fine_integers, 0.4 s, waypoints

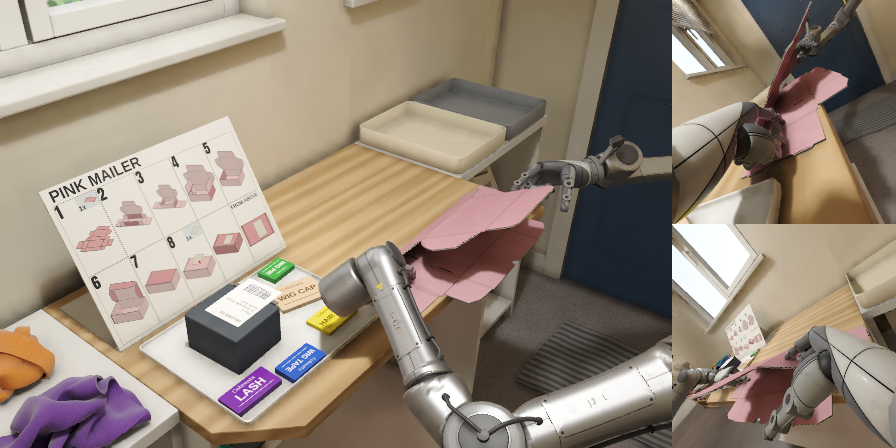R 512 -196 888, 5 97 -25, 100 -5 1, 69, tips 9 -10 133, 17 103 137, 6 47 81, -11 43 71. L 650 184 784, 5 -38 -92, -13 91 -38, 0, tips 27 -85 102, 31 -119 131, 5 -43 69, -10 -40 63. Base. Camera 169 1099 1591, 48 -71 -52, -83 -56 0
51182,-19583,88774,-14329,-13743,-11159,6948,871,-1040,13287,1746,10346,13650,649,4710,8057,-1071,4330,7129,65000,18400,78373,-2107,30504,-6097,0,2714,-8524,10248,3093,-11887,13107,548,-4333,6909,-1050,-4043,6328,0,0,0

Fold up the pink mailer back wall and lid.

50218,-19444,86576,-14302,-13756,-11056,6792,890,-1047,13292,1645,10046,13650,650,4710,8067,-1071,4338,7097,65006,18586,77173,-2099,30635,-5400,0,2713,-8508,10331,2891,-9459,13692,579,-4284,6901,-1039,-4045,6377,-5,-3,2
